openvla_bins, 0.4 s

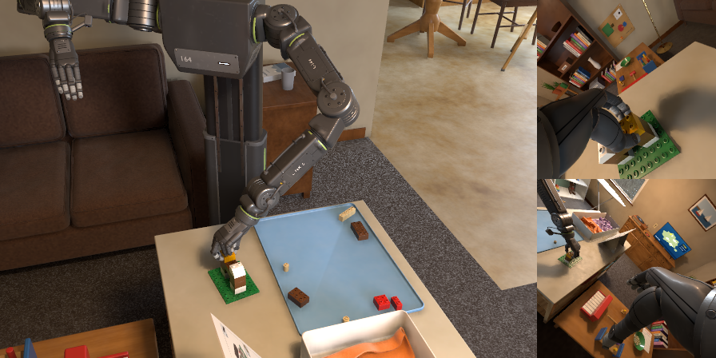R -479 -230 1336, -1 82 57, 38 53 -76, 81, tips 13 -10 103, 18 89 104, 3 90 105, -11 90 102, -24 88 86. L -110 198 1428, -2 82 57, 89 -25 39, 26, tips 13 -19 104, 20 -58 105, 5 -58 104, -8 -34 48, -17 -32 45. Base. Camera 1054, 1 -82 -57

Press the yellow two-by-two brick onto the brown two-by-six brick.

128 128 128 128 128 128 255 128 128 128 128 128 128 128 128 128 128 128 128 128 128 128 127 125 125 128 128 128 34 128 128 128 128 128 128 128 128 128 128 128 128 128 128 128 128 128 128
